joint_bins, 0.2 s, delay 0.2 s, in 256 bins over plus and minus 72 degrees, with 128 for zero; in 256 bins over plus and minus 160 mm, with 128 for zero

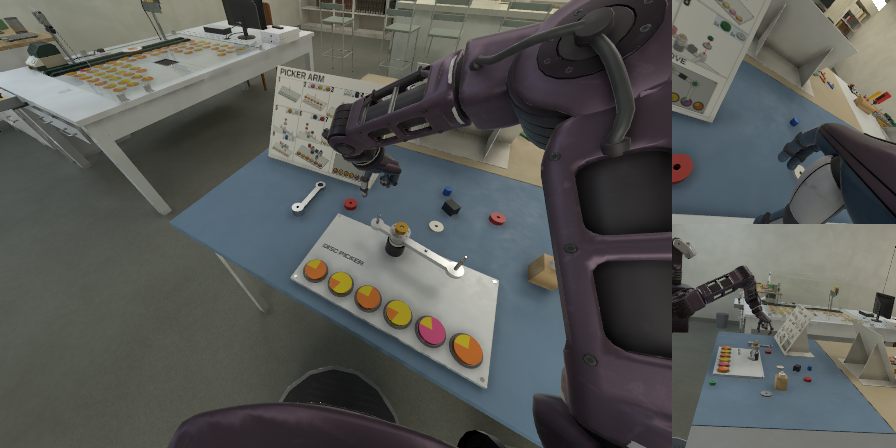R joints 122 -1 -133 86 96 -73 123, 546 -4 149, -1 0 -100, 70 -71 0, 54, tips 12 6 105, 20 73 105, 5 73 105, -8 34 55, -18 33 50. Torso joints 636. Base. Camera 126 13 512, 62 12 -78, 19 -98 0

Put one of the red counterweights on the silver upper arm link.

115 128 135 118 114 136 108 171 128 128 128 128 128 128 128 128 128 128 128 128 128 128 128 127 128 128 128
